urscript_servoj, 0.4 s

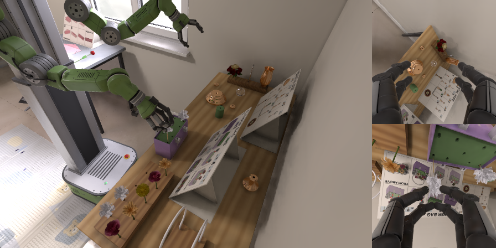R joints -12 -13 45 64 17 -59 -73, 632 -47 964, 68 14 -72, -20 98 -1, 19, tips 18 -17 146, 18 19 145, -18 6 142, -18 -6 142. L joints 34 -13 46 91 147 98 -27, 511 538 1095, 53 41 -74, 58 46 67, 95, tips 18 56 147, 18 -55 147, -18 -55 147, -18 55 147. Torso joints 847. Base. Camera 909 -557 1535, -26 66 -70, 92 38 2
servoj([-0.2129, -0.2285, 0.7796, 1.1138, 0.2919, -1.0362, -1.2806]) # right
rq_move(216) # right
set_thumb([0.018, -0.017, 0.146]) # right
set_index([0.018, 0.019, 0.145]) # right
set_middle([-0.018, 0.006, 0.142]) # right
set_ring([-0.018, -0.006, 0.142]) # right
servoj([0.5925, -0.2253, 0.8043, 1.5905, 2.5581, 1.7038, -0.4654]) # left
rq_move(63) # left
set_thumb([0.018, 0.056, 0.147]) # left
set_index([0.018, -0.055, 0.147]) # left
set_middle([-0.018, -0.055, 0.147]) # left
set_ring([-0.018, 0.055, 0.147]) # left
set_torso([0.847])
set_base([0.000, 0.000, 0.0000])

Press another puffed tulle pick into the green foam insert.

servoj([-0.2128, -0.1929, 0.7182, 1.0646, 0.2661, -0.9457, -1.3177]) # right
rq_move(245) # right
set_thumb([0.018, -0.003, 0.140]) # right
set_index([0.020, -0.001, 0.138]) # right
set_middle([-0.018, -0.002, 0.139]) # right
set_ring([-0.018, 0.002, 0.139]) # right
rq_move(62) # left
set_index([0.018, -0.056, 0.147]) # left
set_ring([-0.018, 0.056, 0.147]) # left
set_base([0.000, 0.000, -0.0002])
